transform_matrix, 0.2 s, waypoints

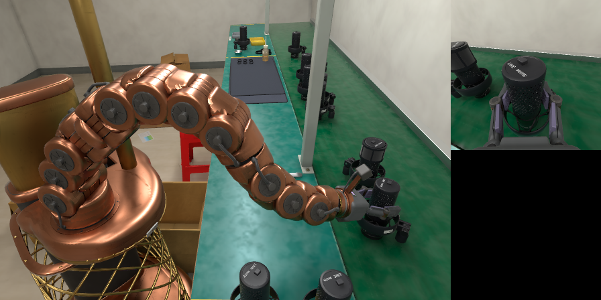R 617 535 856, 43 86 -28, 89 -45 -1, 52. Camera 763 -86 1387, -63 54 -56, 67 74 -5
matrix: 0.135 0.891 0.434 0.617 0.244 -0.454 0.857 0.535 0.960 -0.010 -0.279 0.856; gripper: 0.052

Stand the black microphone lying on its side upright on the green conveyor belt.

matrix: 0.132 0.891 0.435 0.616 0.242 -0.454 0.857 0.535 0.961 -0.008 -0.276 0.857; gripper: 0.041
